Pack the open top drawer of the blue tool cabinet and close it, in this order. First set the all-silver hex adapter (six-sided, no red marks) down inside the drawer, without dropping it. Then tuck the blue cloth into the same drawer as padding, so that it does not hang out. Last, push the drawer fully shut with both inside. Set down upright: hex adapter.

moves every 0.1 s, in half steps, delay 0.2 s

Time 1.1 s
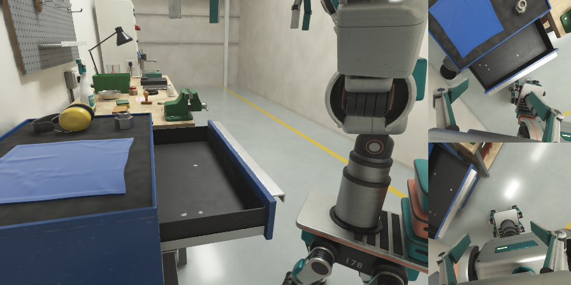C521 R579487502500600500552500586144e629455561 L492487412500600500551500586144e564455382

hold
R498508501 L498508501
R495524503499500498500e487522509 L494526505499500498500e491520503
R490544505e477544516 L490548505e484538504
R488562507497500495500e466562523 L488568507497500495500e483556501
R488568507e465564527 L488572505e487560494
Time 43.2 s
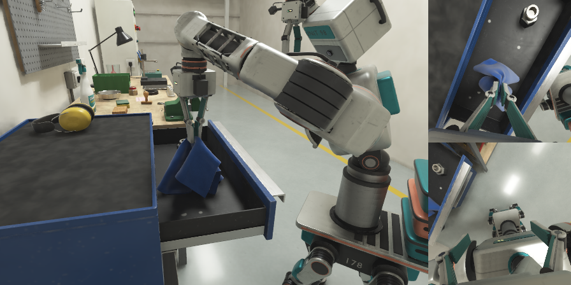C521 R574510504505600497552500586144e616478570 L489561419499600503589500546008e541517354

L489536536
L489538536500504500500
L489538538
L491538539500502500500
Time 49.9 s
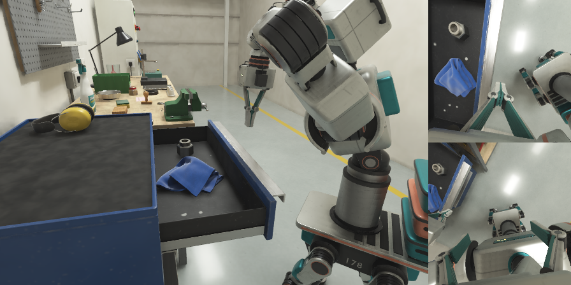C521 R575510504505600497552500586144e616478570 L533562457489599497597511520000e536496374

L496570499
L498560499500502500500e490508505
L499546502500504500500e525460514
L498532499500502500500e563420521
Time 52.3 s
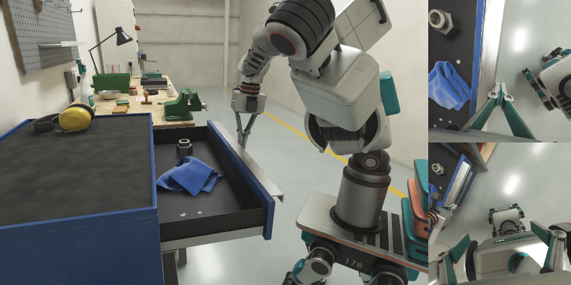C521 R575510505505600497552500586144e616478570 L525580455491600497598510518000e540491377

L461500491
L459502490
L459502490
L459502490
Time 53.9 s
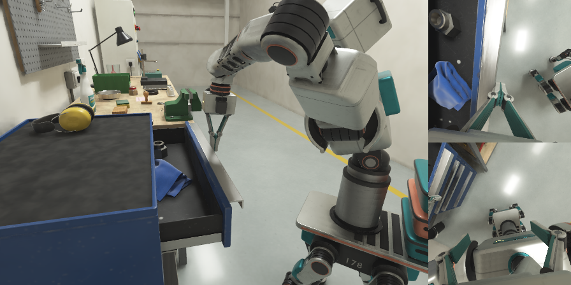C521 R575510505505600497552500586144e616478570 L501580449491600497598510518000e538494375

L458502488
L458502488
L459502490
L459502490
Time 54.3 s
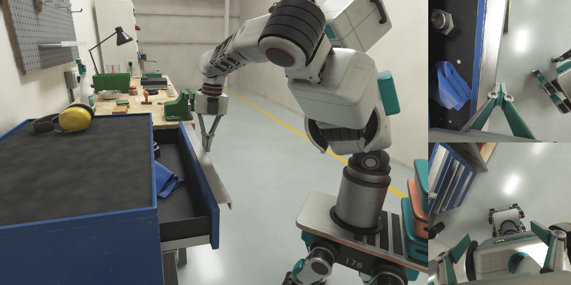C521 R575510505505600497552500586144e616478570 L495580447490600497598510518000e536495375

L457502489
L455502489
L455502489e488510505
L457502489
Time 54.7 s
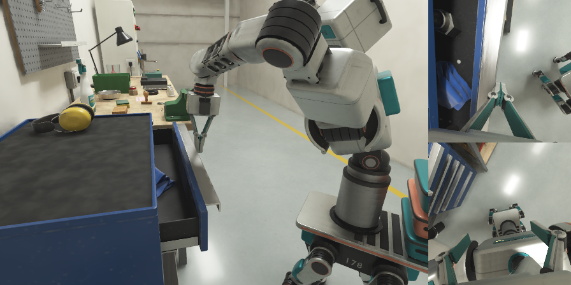C521 R575510504505600497552500586144e616478570 L488580446491600497598510518000e535495377

L457502489
L461502491
L465502492
L471502493
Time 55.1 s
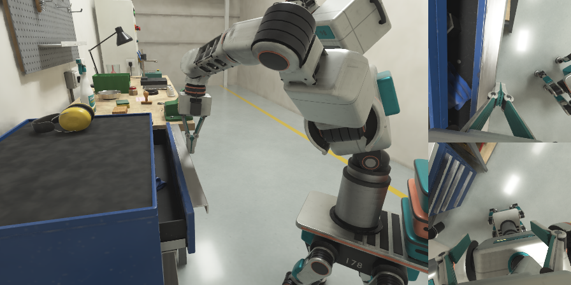C521 R575510505505600497552500586144e616478570 L482580444491600497598510518000e533497378

L473502494
L476502497
L480502498
hold
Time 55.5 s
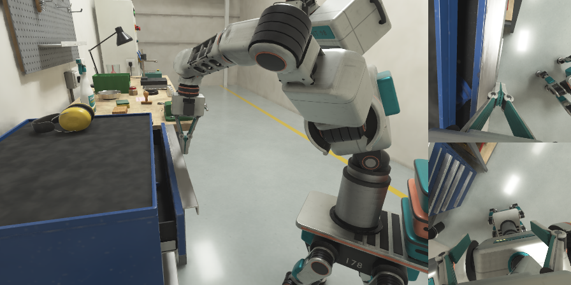C521 R575510504505600497552500586144e616478570 L478580443491600497598510519000e532497379

hold
L494502500
hold
hold
L492502500
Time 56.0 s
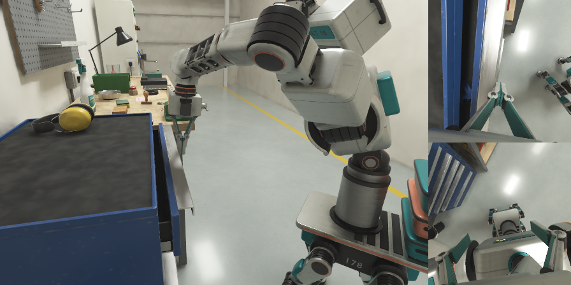C521 R575510504505600497552500586144e616478570 L476580443490599497598510519000e532497379

L488502499
L484502497
L480502496
L480502496
L480502496
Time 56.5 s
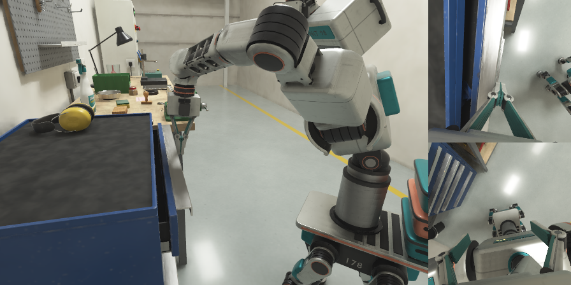C521 R575510504505600497552500586144e616478570 L475580442490599497598510519000e531497379

L480502496
L480502496
L480502496
L480502496
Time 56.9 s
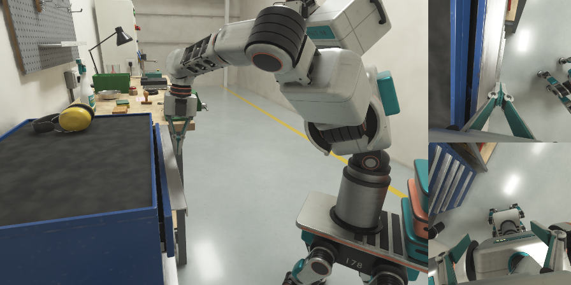C521 R575510504505600497552500586144e616478570 L472580442490599497598510519000e531498380

L482502497
L480502496
L482502497
L486502498
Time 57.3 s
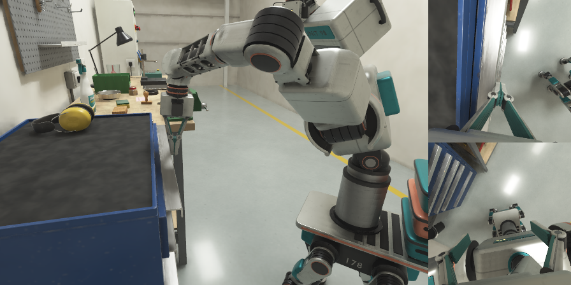C521 R575510504505600497552500586144e616478570 L469580441490599497598510519000e530498381

L490500499
L492498500
L492500500
L492502498
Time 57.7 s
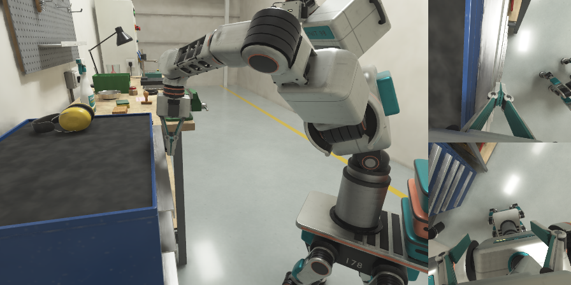C521 R575510504505600497552500586144e616478570 L467580441490599497598510518000e529498381

L492502498
L490500497
L488500497
L487500496
